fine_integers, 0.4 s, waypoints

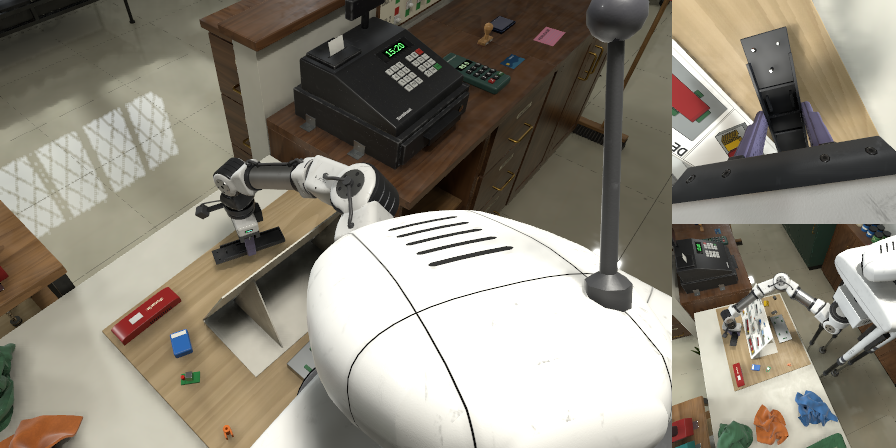R 784 -261 69, 1 -1 -100, 91 -42 1, 45. Base. Camera 122 163 1004, 43 -49 -75, -75 -66 0
78401,-26119,6918,26427,16855,27,4471,0,0,0

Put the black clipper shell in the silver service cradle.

78501,-25767,14339,22163,22194,39,3472,-25,8,0
